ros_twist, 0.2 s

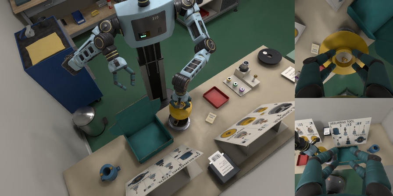R 467 -217 487, 67 18 -72, 19 -98 -6, 25, tips 19 -20 131, 19 21 131, -19 21 131, -19 -20 131. L 511 27 225, 1 0 -100, -52 -86 0, 35, tips 20 25 129, 19 -26 130, -19 -27 131, -19 27 131. Base. Camera 997 -176 1138, -55 3 -84, 27 95 -15

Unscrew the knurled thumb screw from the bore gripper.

right_twist: {linear: {x: 0.002, y: 0.227, z: -0.099}, angular: {x: 0.03, y: 0.61, z: -0.83}}
right_gripper: {position: 0.025}
right_thumb: {thumb_x: 0.000, thumb_y: 0.000, thumb_z: 0.000}
right_index: {index_x: 0.000, index_y: 0.000, index_z: 0.000}
right_middle: {middle_x: 0.000, middle_y: 0.000, middle_z: 0.000}
right_ring: {ring_x: 0.000, ring_y: 0.000, ring_z: 0.000}
left_twist: {linear: {x: -0.061, y: 0.208, z: 0.012}, angular: {x: 0.01, y: 0.00, z: 0.25}}
left_gripper: {position: 0.020}
left_thumb: {thumb_x: 0.000, thumb_y: 0.000, thumb_z: 0.000}
left_index: {index_x: 0.000, index_y: 0.000, index_z: 0.000}
left_middle: {middle_x: 0.000, middle_y: -0.004, middle_z: 0.005}
left_ring: {ring_x: 0.000, ring_y: 0.000, ring_z: 0.000}
cmd_vel: {linear: {x: 0.000, y: 0.000}, angular: {z: 0.00}}
